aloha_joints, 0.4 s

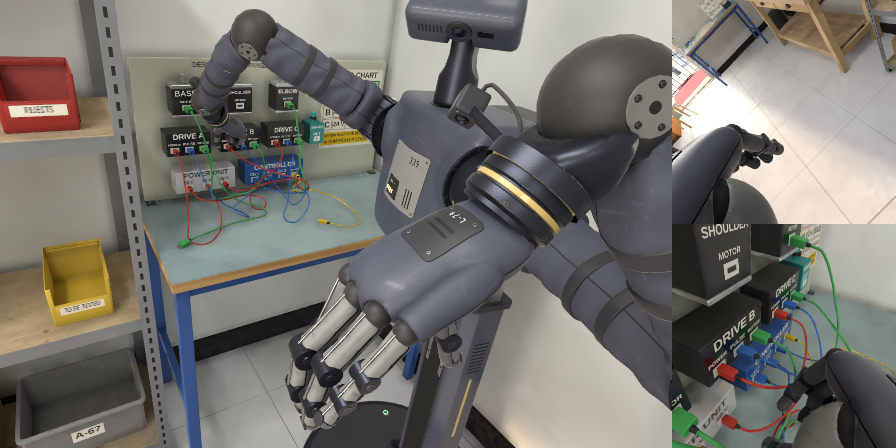R joints 121 4 130 95 -12 39 -36, 379 -636 242, 18 -47 -87, -93 -36 1, 14, tips 15 27 124, 16 67 125, 7 43 74, -10 40 66, -22 39 60. L joints 6 82 42 111 88 -103 17, 384 474 432, 1 -1 -100, -100 0 -1, 96, tips 15 12 123, 21 -106 124, 4 -106 125, -13 -107 122, -28 -104 102. Torso joints 743. Base. Camera 510 679 666, -32 -83 -46, -94 32 9
[0.106, 1.436, 0.738, 1.945, 1.535, -1.791, 0.293, 1.00, 0.015, 0.012, 0.123, 0.021, -0.106, 0.124, 0.004, -0.106, 0.125, -0.013, -0.107, 0.122, -0.028, -0.104, 0.102, 2.116, 0.065, 2.271, 1.660, -0.203, 0.676, -0.636, 0.14, 0.015, 0.027, 0.124, 0.016, 0.067, 0.125, 0.007, 0.043, 0.074, -0.010, 0.040, 0.066, -0.022, 0.039, 0.060, 0.743, 0.000, 0.000, 0.000]

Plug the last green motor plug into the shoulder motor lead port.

[0.109, 1.430, 0.744, 1.949, 1.532, -1.798, 0.292, 1.00, 0.015, 0.012, 0.123, 0.021, -0.106, 0.124, 0.004, -0.106, 0.125, -0.013, -0.107, 0.122, -0.028, -0.104, 0.102, 2.122, 0.063, 2.267, 1.674, -0.205, 0.664, -0.637, 0.15, 0.014, 0.027, 0.124, 0.015, 0.068, 0.125, 0.006, 0.043, 0.074, -0.010, 0.040, 0.066, -0.021, 0.039, 0.060, 0.743, -0.017, 0.000, 0.039]
